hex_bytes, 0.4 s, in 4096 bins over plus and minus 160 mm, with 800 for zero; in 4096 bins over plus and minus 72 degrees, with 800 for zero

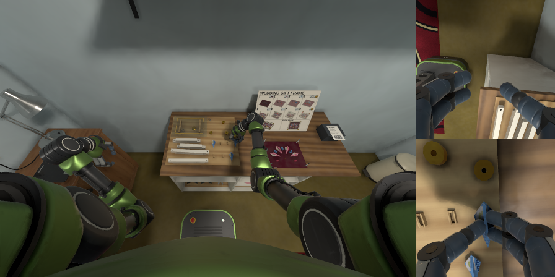R 192 830 498, 0 100 0, 100 0 -1, 0, tips 0 -8 145, 12 9 146, -12 9 147. L -469 622 274, 0 100 0, -1 0 100, 34, tips 0 26 145, 12 -25 146, -12 -25 146. Base. Head 0 57. Camera 1685, 0 85 53, 100 0 0

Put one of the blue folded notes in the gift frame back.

740C697537FD80491BFFF8008008008008008008008008008047FE801800800800BA3800800800800800800800800800800800800800800
